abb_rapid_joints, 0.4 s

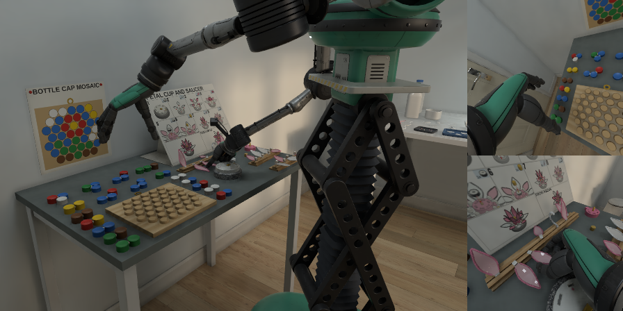R joints -16 17 -10 81 -43 -62 155, 340 -408 14, 59 -17 -79, -27 -96 0, 14, tips 16 26 124, 15 67 125, 6 44 70, -10 41 63, -22 40 57. L joints 69 22 -91 83 36 -66 74, 550 15 246, 0 0 -100, -100 0 0, 96, tips 15 12 123, 21 -106 124, 4 -106 125, -13 -107 122, -28 -104 102. Torso joints 434. Base. Camera 392 851 476, -11 -94 -32, -99 11 1
T_ROB_R: MoveAbsJ [-15.5,16.6,-9.6,81.3,-43.5,-61.9,154.9], vmax, fine, tool0;
T_ROB_R: g_MoveTo 14.1;
T_ROB_R: Set_thumb [15.8,26.0,124.1];
T_ROB_R: Set_index [15.1,66.6,124.9];
T_ROB_R: Set_middle [6.3,43.8,70.2];
T_ROB_R: Set_ring [-9.6,40.6,63.0];
T_ROB_R: Set_little [-21.6,40.0,56.8];
T_ROB_L: MoveAbsJ [69.5,21.9,-90.7,83.0,35.7,-65.6,74.2], vmax, fine, tool0;
T_ROB_L: g_MoveTo 96.0;
T_ROB_L: Set_thumb [15.1,12.0,123.1];
T_ROB_L: Set_index [21.1,-105.7,124.2];
T_ROB_L: Set_middle [4.0,-106.2,125.3];
T_ROB_L: Set_ring [-12.5,-106.9,121.6];
T_ROB_L: Set_little [-28.1,-104.4,102.2];
Set_torso [434.4];
Set_base [0.0,0.0,0.0];

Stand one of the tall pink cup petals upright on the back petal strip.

T_ROB_R: MoveAbsJ [-16.5,16.9,-9.0,83.9,-42.6,-62.8,153.4], vmax, fine, tool0;
T_ROB_R: g_MoveTo 10.5;
T_ROB_R: Set_thumb [15.4,29.0,124.2];
T_ROB_R: Set_index [15.2,64.3,125.1];
T_ROB_R: Set_middle [6.3,43.8,69.4];
T_ROB_R: Set_ring [-10.5,41.4,62.2];
T_ROB_R: Set_little [-21.5,40.0,56.0];
T_ROB_L: MoveAbsJ [69.5,21.8,-90.7,82.9,35.8,-65.6,74.1], vmax, fine, tool0;
Set_base [0.1,-0.2,0.0];
